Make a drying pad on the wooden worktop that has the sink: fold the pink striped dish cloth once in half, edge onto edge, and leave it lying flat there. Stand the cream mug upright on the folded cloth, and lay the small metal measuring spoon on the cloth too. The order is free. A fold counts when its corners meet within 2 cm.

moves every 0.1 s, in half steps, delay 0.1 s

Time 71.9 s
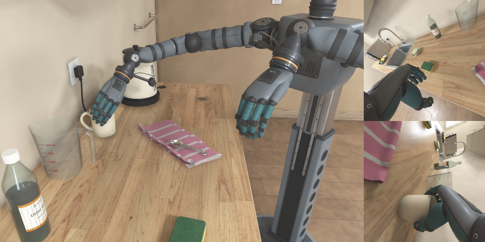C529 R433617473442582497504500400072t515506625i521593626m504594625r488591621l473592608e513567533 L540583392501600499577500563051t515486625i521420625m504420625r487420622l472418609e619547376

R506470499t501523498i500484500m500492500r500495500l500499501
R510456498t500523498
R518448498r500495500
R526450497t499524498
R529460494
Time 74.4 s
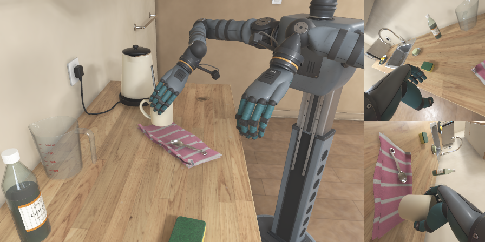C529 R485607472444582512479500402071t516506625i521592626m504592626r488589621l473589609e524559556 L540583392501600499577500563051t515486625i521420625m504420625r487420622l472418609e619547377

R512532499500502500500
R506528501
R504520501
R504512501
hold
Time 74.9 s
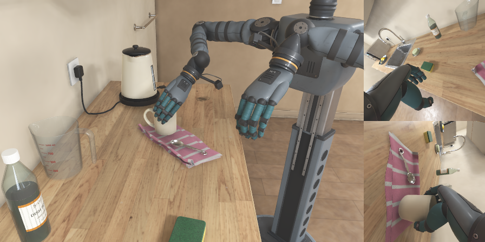C529 R487615472444582512478500402071t515506625i521591626m504592625r488589621l473589609e524561555 L540583392501600499577500563051t515486625i521420625m504420625r487420622l472418609e618547377

hold
hold
R502498500t499514500i500492501m500497500r500498500l500501500 L495506513502500500500
Rt500501500i500499500m500499500r500499500l500501500 L485514528503500497500
R502496500t500499500i500501500m500501500r500501500 L478522541505500497500
R504494499t500499500i500502500m500502500r500502500l500501500 L472524551507502496500
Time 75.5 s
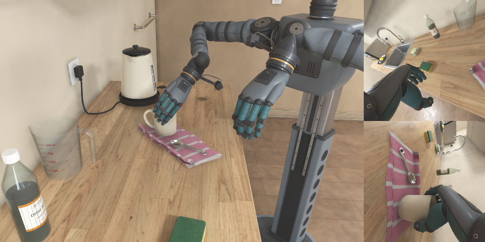C529 R487616472444582512478500402072t515505625i521592626m504593625r488589621l473589609e524561555 L539584394501600500578499563051t515486625i521420625m504420625r487420622l472418609e615547377

R504490499t499499500i500502500m500503500r500503500l500502499 L467528558509502494500
R504486501t499498500i500503500m500503500r500503500l500503499 L464532563509500494500
R502470502t500491500i500505501m500507500r500510500l500509496 L463534565509500494500
R502450500t500486499i500510499m500511500r500515500l499512495 L463532567509502494500
R498432500t500488498i500508498r500512500l500508496 L463532567511502496500
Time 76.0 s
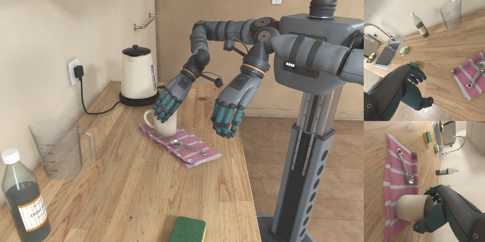C529 R487612472444582512478500402082t515500625i521597626m504597625r488594622l473594607e524560556 L528593411507599508578489562051t515486625i521420625m504420625r487420622l472418609e600550384

R489418504500502498500r500507500l499507496 L463534565511500496500
R477420507498508492500i500502499r500502500l499505497 L464536563511500494500
R465430509495514487500e490484492 L467538558511502494500
R461444510494516481500e487486488 L473540547507502496500
R459456511493518479500e484492483 L479544535504500499500
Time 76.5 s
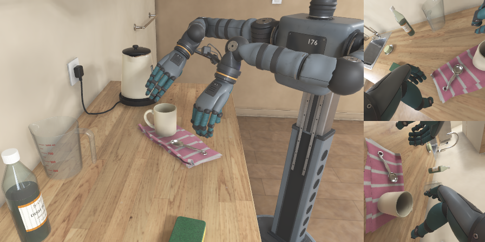C529 R482593474449585514473499404096t515488623i521601626m504606625r487607622l473601604e524556556 L518603429514597518577477559051t515486625i521420625m504420625r487420622l472418609e586554395

R461466510494518481500e484498481 L488546523
R465470509495516485500e484498483 L496544511
R471476508496512489500e488498484 L501536504
R479484507496508491500e490498484 L502528500
R489492504e494500489 L502516500
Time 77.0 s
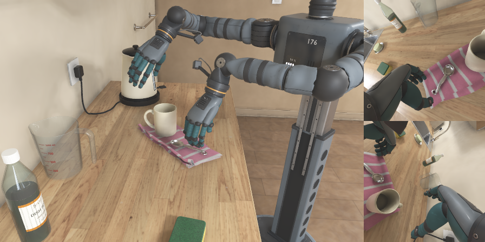C529 R471584477467593515459500409096t515488623i521601626m504606625r487607622l473601604e520554552 L514615435515597520577476559051t515486625i521420625m504420625r487420622l472418609e582561400

R498496502500502500500e496500493
Re497500495
hold
hold
hold
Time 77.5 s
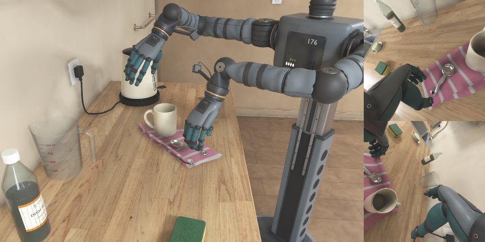C529 R470583477469594515457500410096t515488623i521602626m504606625r487607622l472601604e520554551 L514617435515597520577476559051t515486625i521420625m504420625r487420622l472418609e582562400

R502500500 L505498497
R502502500
hold
hold
hold
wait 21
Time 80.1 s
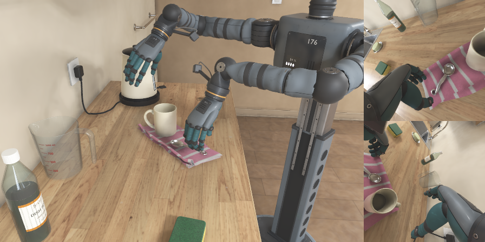C529 R470583477469594515457500410096t515488623i521602625m504606625r487607622l472603603e520554551 L514617435515597520577476559051t515486625i521420625m504420625r487420622l472418609e582562400

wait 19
L502512498
L499526496
L496530493
L492526490
L487520486
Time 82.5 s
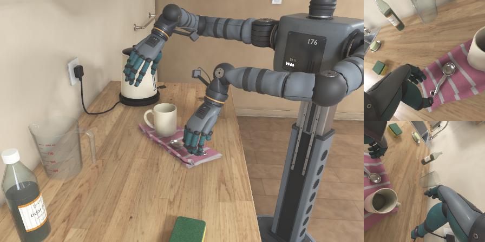C529 R470583477469594515457500410096t515488623i521603625m504606625r487607622l472603603e520554551 L513622434515597520577476559051t515486625i521420625m504420625r487420622l472418609e582564400

L482514483
L481510479
L479506480
L479504480
L479500480
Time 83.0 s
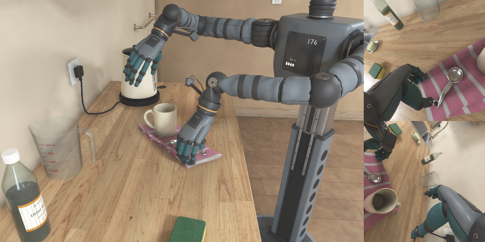C529 R470583477469594515457500410096t515488623i521603625m504606625r487607622l472603603e520554551 L508626429515597520577476559051t515486625i521420625m504420625r487420622l472418609e581566403

L484490483
L487480486
L492472491
L497468495
L499468494
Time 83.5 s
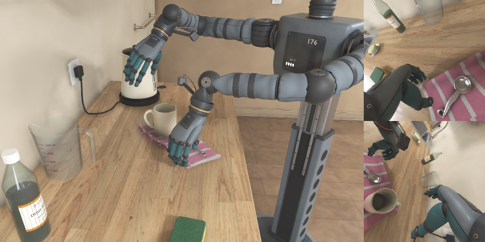C529 R469584477469594515457500410096t515488623i521603625m504606625r487607622l472603603e520554551 L503624425515597520577476559051t515486625i521420625m504420625r487420622l472418609e579564405

L499472496
L502482498
hold
hold
hold
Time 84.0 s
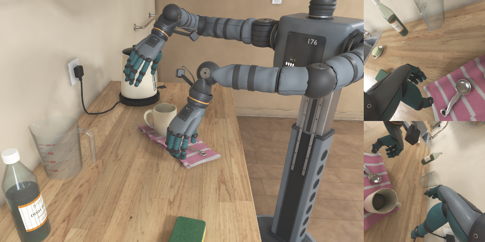C529 R469583477469594515457500410096t515488623i521603625m504606625r487607622l472603603e520554551 L501617424515597520577476559051t515486625i521420625m504420625r487420622l472418609e578561405

hold
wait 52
L504476499t500504500i500496501m500496500r500496500l500496500
L508452498t500509500i500491501m500491500r500491500l500491500
L518432490t500514500i500486500m500486500r500486500l501489498
L535426480t500517500i500484500m500483500r500485500l501489496
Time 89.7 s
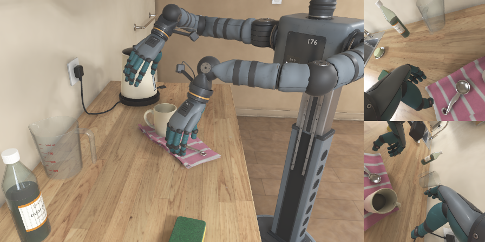C529 R469584477469594515457500410096t515488623i521604625m504606625r487607622l472603603e520554551 L501614424515597520577476559055t515488625i521418626m504418625r487418622l472416609e578558405

L557430468495500503500t500518499i500486500m500482500r500486500l500488494
L573440458488498509500i500491499r500491500e555480439
L582450452486498511500i500494498r500492500e563482440
L586458451488498509500l499494497e568484445
L584462452487498507500l499495497
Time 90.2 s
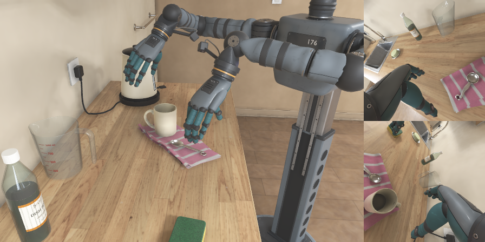C529 R470584477469594515457500410096t515488623i521604625m504606625r487607622l472603603e520555551 L514596416510599514578484561096t515511623i521398626m504395626r487398622l473401605e591550390

L580464452489500506500
L571468458489500506500
L562472464491498504500
L553476470493498504500
L542482477495500503500
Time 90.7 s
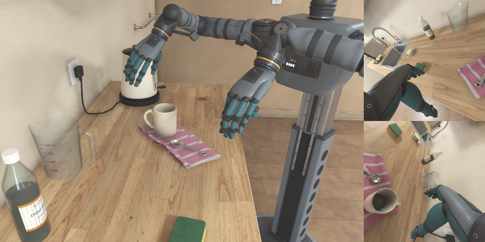C529 R470583477469594515457500410096t515488623i521604625m504606625r487607622l472603603e520555551 L534586403502600503578497563096t515512623i521398625m504394626r487393622l473399604e611547379

L524490487
hold
L502500500
hold
hold
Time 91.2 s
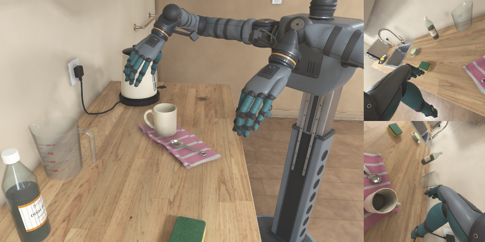C529 R469584477469594515457500410096t515488623i521604625m504606625r487607622l472603603e520555551 L541583398500600500577500563096t515512623i521398625m504394626r487393622l473399604e616546377

hold
hold
hold
hold
hold
